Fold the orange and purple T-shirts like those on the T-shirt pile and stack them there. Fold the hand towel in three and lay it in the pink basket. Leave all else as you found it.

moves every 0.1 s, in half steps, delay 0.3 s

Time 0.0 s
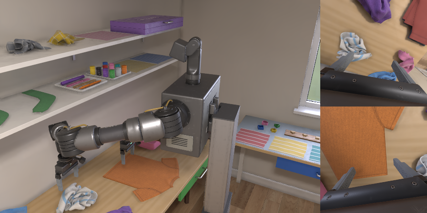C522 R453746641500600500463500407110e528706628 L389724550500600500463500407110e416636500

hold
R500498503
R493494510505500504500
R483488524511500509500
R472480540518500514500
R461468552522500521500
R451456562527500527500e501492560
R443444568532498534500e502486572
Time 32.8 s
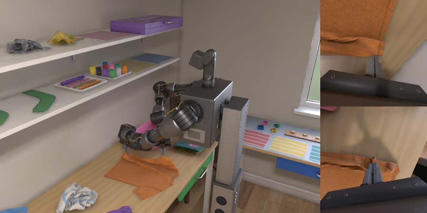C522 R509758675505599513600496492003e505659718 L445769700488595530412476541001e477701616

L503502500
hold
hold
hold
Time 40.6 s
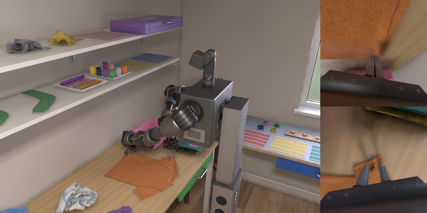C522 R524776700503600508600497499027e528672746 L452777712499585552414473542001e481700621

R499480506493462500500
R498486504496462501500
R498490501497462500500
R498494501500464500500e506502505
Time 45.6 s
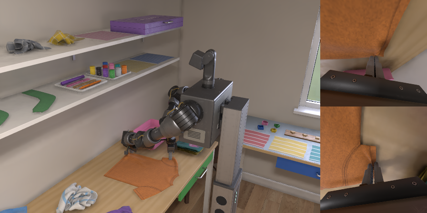C522 R522782698500600500499500600005e532676747 L452777712499585552414473542001e481701621

hold
hold
hold
hold
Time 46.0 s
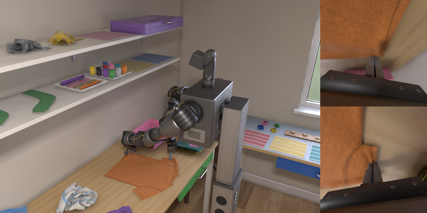C522 R522782697500600501499499600003e532676747 L452777712499585552414473542001e481701621

hold
R498492494502500499500 L499496498
R496476491505500497500 L497492495
R490458483509500496500 L494486492
R488446476514500495500 L494482487
R486444470517500493500 L493482483
R485446469517500493500 L494482482502500499500
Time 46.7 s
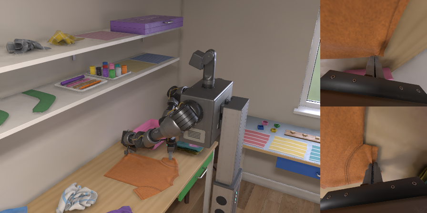C522 R521779696501600503499497600003e527674744 L452776712499585552414473543001e480702619

R484448464517500490500e428458419 L493484483503502498500
R482452461516500491500e426446403 L493484483503502498500
R479458453517500493500e430444398 L489484481506502498500
R477466447514500492500e442450394 L489486478506502498500
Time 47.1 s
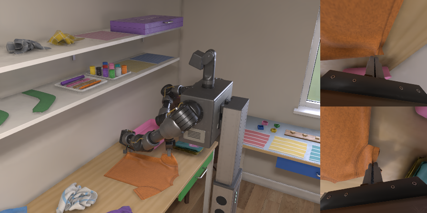C522 R519768690505599513499487599003e514667731 L450772708499585553413473542001e479704614

R475472441513500494500e455466399 L490490475508502497500
R474480443509500496500e469480412 L491494474507502495500
R472490444506500498500 L489500474508502497500
R472500444503500498500 L487500475509502496500
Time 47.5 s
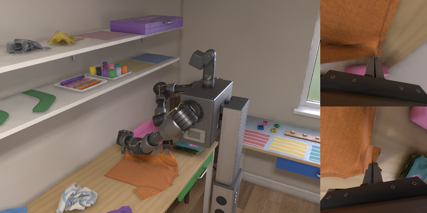C522 R514760680511597523498477597003e502657710 L448769705501583556414473543001e477707609

R474516443500500500500 L488504472509504496500
R475528441497500502500 L488508472509504496500
R479538446493500505500 L489512474509502496500
R482542454493500505500e507542475 L487516475509502496500
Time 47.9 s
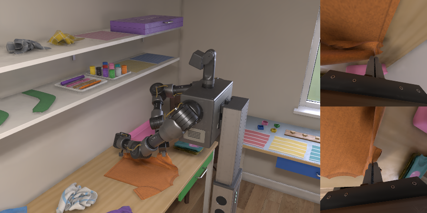C522 R509758669513595527498473596003e499657697 L446769699505579561414473542001e475709603

R481548457492500503500 L488518476509502496500
R478552459492500503500 L491520477508502497500
R483544466493500505500 L492518479508502497500
R489534474e510532486 L493514483
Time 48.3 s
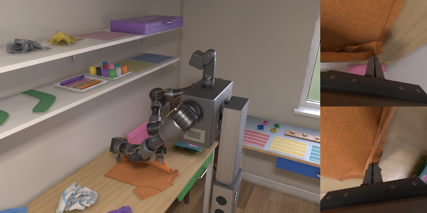C522 R504766658511597523498477597003e500666690 L443772694508575565414472542001e474710598

R495518486497500502500 L496508491503502498500
hold
L500500503500500500500
hold
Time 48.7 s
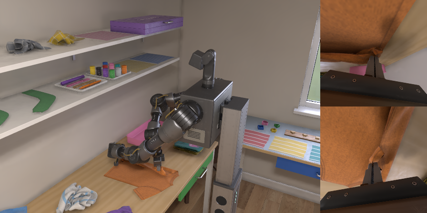C522 R501775651509598520499480598003e501672686 L441775690510572569414472542001e473710596

L500498500
hold
hold
R499506491498500501500 L498506494503500500500
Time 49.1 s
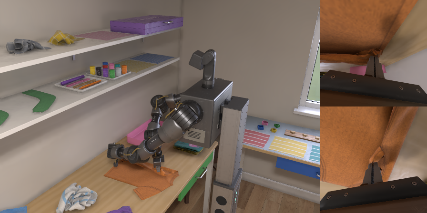C522 R501775651509598519499481598003e501672687 L441775690511572569414473542001e473710597

R493514480495500503514e508518501 L494510487506502498522
R488516469489500505500e511524505 L491510480
R485512462483500507519e512526516 L487504475502500499522
R480508455478498511500e514528527 L488498469496498501500
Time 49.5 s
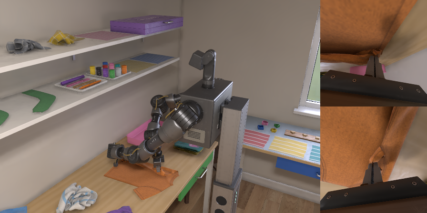C522 R501776650508598518499482598003e502673686 L441776689511571570414472542001e473710596

R478504452472500512500e517532537 L486490466492498503500
R478496455472500512500e513522540 L483478463485496506500
R481490460475500513504 L484472460477494509500
R486480466476500512500 L484464460472492512500
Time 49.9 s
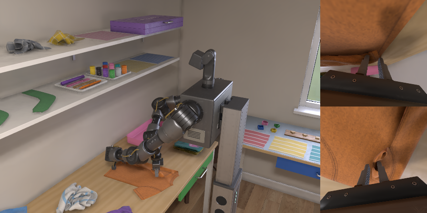C522 R497778642503600505499495600022e505679691 L439776684511571569413473542027e472710591

R490474475480500509500 L489462461473492514505
R492462489487500506500 L490460465475494513500
R493454500 L491460470477494509500
R496446505 L490458473479494508500
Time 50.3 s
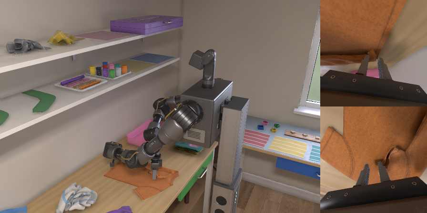C522 R494775634494599488499512599026e506680698 L435770675503582557413473542027e471712585

R500444510500500500505 L494458470479494508497
R503442510 L492456469478494511500
R502446513 L491456470480496509500e472470512
R499454513 L493462480484496509500e451448500
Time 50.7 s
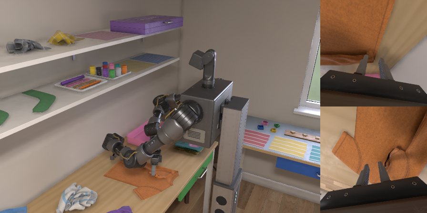C522 R492766634492598484499516599026e504674702 L433762669494590544413473542032e468709586

R498466511500500497497 L496474481486496505500e436434486
R497480507 L498490484491498501500e454450486
hold
L502500499499500498500
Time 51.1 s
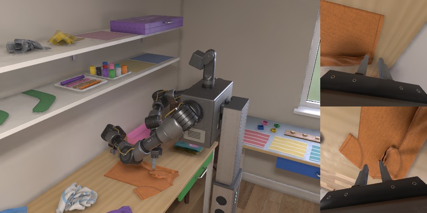C522 R493755637492598484499516599031e503667705 L432753664486594532414472543029e459700585

hold
hold
hold
hold
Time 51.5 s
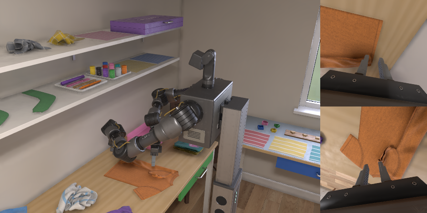C522 R492753637493599485499515599028e503666705 L432753662486594530413474543029e457698584

R505508507500506500503 L501498487494506499500e485484493
R510516515502512499495 L502498472490514497500e470462485
R518526522502520496500 L505498455485522496500e455442475
R521534527504524495495 L507498444482526496500e454434474
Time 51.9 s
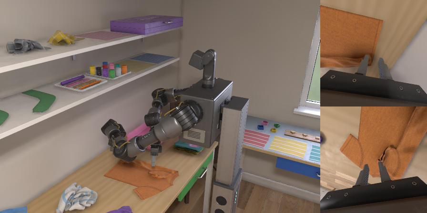C522 R493754637493599485500515599031e503667706 L432753661487595529414474544029e456696584

R525538531504526495500 L507498434479528495500e457432474
R523536533504528495496 L506498432479530495500e463436479
R525536531504528495500 L504498433478530493500e470440485
R521536529504526495500 L503496439478530493500e475444493
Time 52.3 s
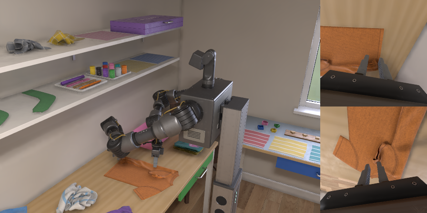C522 R497760643494599488516513598020e506672708 L433752651493598519423482561029e447684579

R519536526504526495500 L504496440479528495500e478446496
R515538521502524496497 L505498442480530497500e483454493
R509542513502516496507 L507496444486532498500e484460482
R502544503 L508496450494534499500e487468468
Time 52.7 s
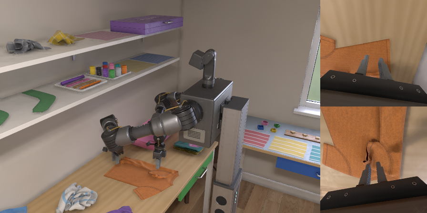C522 R501768649496600491535510593016e509678712 L434752638499600505437495577029e442673576

R496540491500500500500 L511498453499536498500e488470459
R491534480 L512498455500536500500e491472460
R488524469497500502500 L514498461500536500500e492468464
R487516465495500503503 L517500466500536500500e493470473
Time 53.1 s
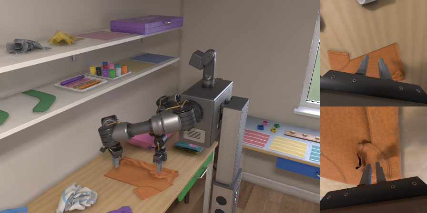C522 R502777650497600492542508591013e512684711 L435751627500600500457500590029e439666571

R484506457493500505503 L518500470499534498500e494470477
R480502455493500505495 L520500473500536497500e494472482
R479500453492500503500 L521498475502536499500e496476481
R480502458491500504500 L523500474500536500500e499488481
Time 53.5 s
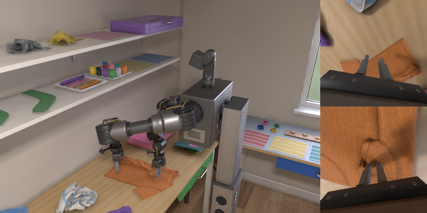C522 R499780643495599490541511590016e512687706 L439751620500600499481501598029e437660565

R481498462491500504500 L524498478500534500500
R482494471491502504504 L528500485500534500500
R480484485493512500500 L529498492500532500500
R476476500493524497507 L530498498500530500500
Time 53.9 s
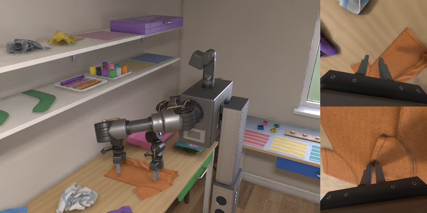C522 R495781634493598484541518589011e511688701 L443751615500600500506500600029e437656561

R475468513494532495500 L531498502499528498500
R475462520494536495503 L531500502499528498500
R475460523494536495500 L531500502500526500500
R475460523494534495503 L530500501500526500500
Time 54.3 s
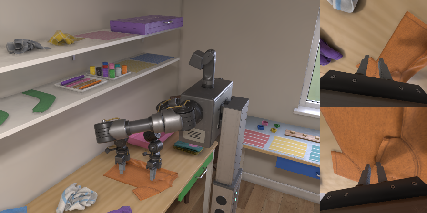C522 R490776633491598480554521582018e511687703 L449751614500600500528500596029e437656561

R473460521494534492500 L533502501500526500500
R475462523494534492504 L533502501500526500500
R476460522495534493500 L534500503500526500500
R479460522494534495500 L531498502500526500500
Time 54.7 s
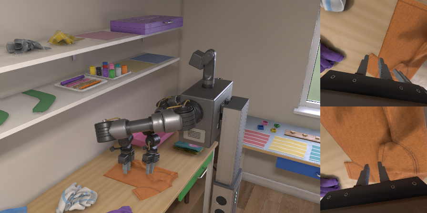C522 R484767638491597478575521562028e511684708 L456751614500600500548500588029e437657563

R483466517494528495500 L528498502500522500500e498494514
R486476512497522495500 L521500502500516500500e497488517
R492488506 L513500501500510500500
R497496502500504500505
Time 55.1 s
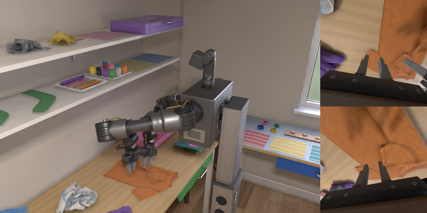C522 R480760642489597477587521545028e511681713 L462751615500600500561500580029e437658565

hold
L500498500
hold
R501500502500500500497
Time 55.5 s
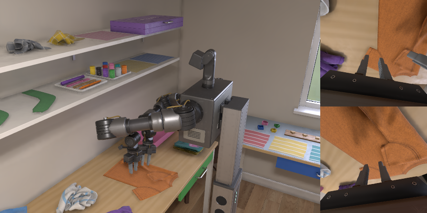C522 R479758643489597477589520540031e511680714 L463751615500600500564500577029e437656567

L500500500
R500500500
hold
hold
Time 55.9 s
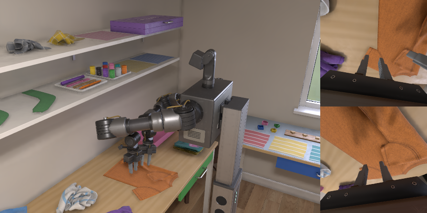C522 R479758643489597477589520540031e511680714 L463751615500600500564500577029e437656567

B500500505
B500500518
B500500536
R499500496 L499500496 B500500552
B500500561
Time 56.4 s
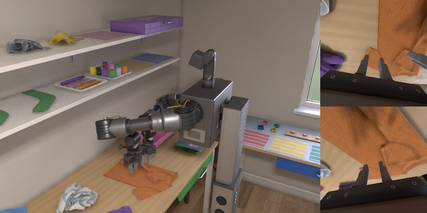C522 R479758642489597477589520541030e509680712 L463751614500600500563500577029e438656564

B500500562
L502500499 B500500555
B500500542
B500500524
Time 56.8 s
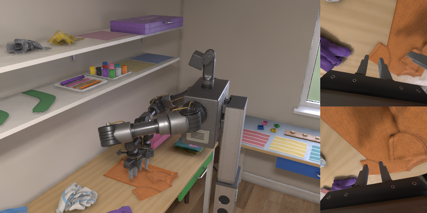C522 R476759626493597475581520554030e494680700 L465751596500600500551500586029e449656542

L501498504
R501500504 L499500506
hold
hold
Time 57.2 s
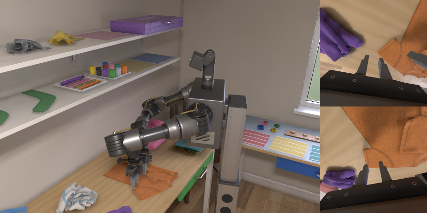C522 R476759616496597475575520563030e487680692 L468751584500600500541500591029e455656531

hold
hold
R487502506499506498500 L501504504500502500500
R473506517496514498500 L501508509500506500503
